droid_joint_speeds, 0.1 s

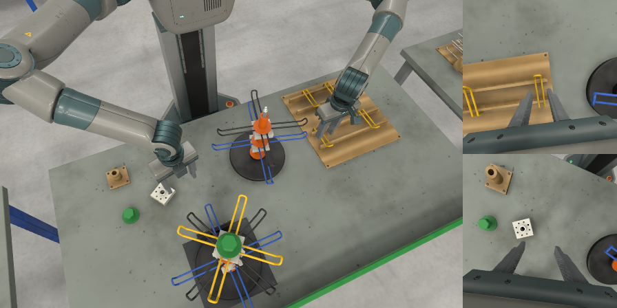R joints 104 42 -125 107 -87 63 48, 582 -257 86, 0 0 -100, -22 98 0, 77. L joints 84 47 -100 103 -98 77 57, 592 275 53, 0 0 -100, 0 -100 0, 38. Torso joints 722. Base. Camera 975 -267 944, -43 20 -88, 40 92 1

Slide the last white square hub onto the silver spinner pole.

[-0.28, 0.39, 0.14, 0.01, -0.29, 0.04, -1.05, 0.36, -0.01, 0.00, 0.00, -0.01, -0.01, -0.01, 0.00, 0.70, 0.006, 0.000, 0.000, 0.00]
